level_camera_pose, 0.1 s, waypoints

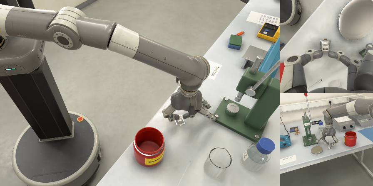R 171 739 508, 2 100 5, 99 -3 16, 14, tips 0 -22 158, 30 121 160, 0 15 160, -30 122 159. Camera 768, 0 75 66, 100 0 0
R543685377502600505599497516014t500500500i500500500m500500500r500500500

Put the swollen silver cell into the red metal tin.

R542684377502600506599497516002t500507500i500504497m500494500r500503497
